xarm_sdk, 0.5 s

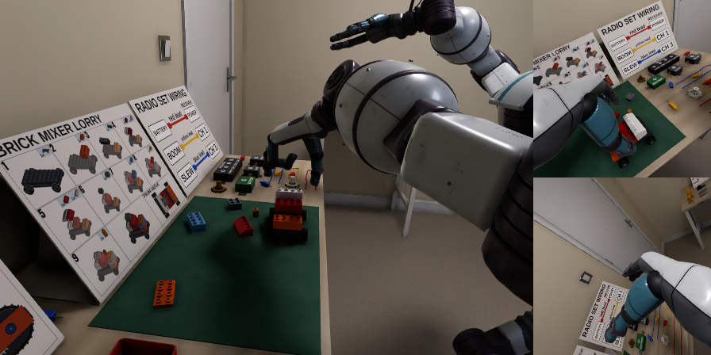R 482 -538 450, 97 7 -25, 1 -98 -22, 119, tips 21 -14 152, 30 130 154, 6 130 155. L 676 -213 137, -6 -22 -97, -91 42 -4, 61, tips 21 -2 153, 21 -114 154, 9 -54 92. Base. Camera 825 539 414, -11 -93 -35, -99 11 4
right.set_servo_cartesian([482.1, -538.3, 450.0, -138.7, -70.7, -39.0])
right.set_gripper_position(850)
right.move_thumb(21.3, -13.6, 151.9)
right.move_index(30.0, 129.6, 153.6)
right.move_middle(5.7, 130.3, 154.5)
left.set_servo_cartesian([675.9, -212.9, 137.2, -177.8, -13.1, -115.5])
left.set_gripper_position(439)
left.move_thumb(21.1, -2.3, 153.1)
left.move_index(21.1, -114.2, 154.5)
left.move_middle(8.9, -54.0, 92.3)
base.move(0.0, 0.0, 0.0)

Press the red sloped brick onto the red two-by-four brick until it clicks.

right.set_servo_cartesian([482.1, -538.6, 449.8, -138.6, -70.7, -39.0])
left.set_servo_cartesian([740.6, -204.4, 128.7, -178.9, 5.7, -140.3])
left.set_gripper_position(433)
left.move_thumb(21.2, -2.4, 153.1)
left.move_index(21.1, -112.9, 154.9)
left.move_middle(8.9, -54.1, 92.4)
base.move(-0.1, -0.1, 0.0)
